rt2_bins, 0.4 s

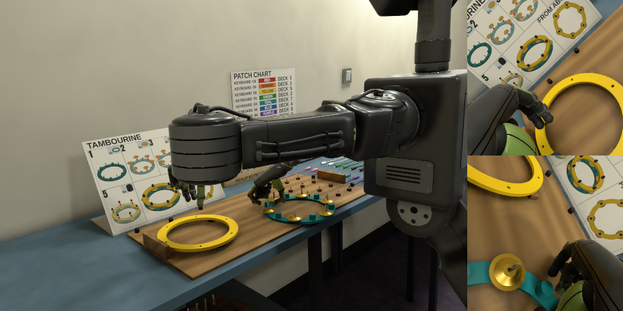R 485 8 19, 0 -1 -100, 78 63 0, 25, tips 16 19 106, 16 74 107, 6 43 74, -10 40 66, -21 39 59. L 452 312 141, 0 0 -100, -98 22 0, 37, tips 15 -21 124, 24 -73 125, 7 -73 125, -10 -40 66, -21 -39 60. Base. Camera -251 824 439, 71 -66 -22, -69 -72 -7

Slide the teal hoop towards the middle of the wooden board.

0 128 129 128 128 128 128 206 129 129 128 129 124 128 128 128 128 128 128 128 128 128 128 128 128 128 128 128 128 155 128 128 128 128 128 128 128 128 128 128 128 128 128 128 128 128 128 128
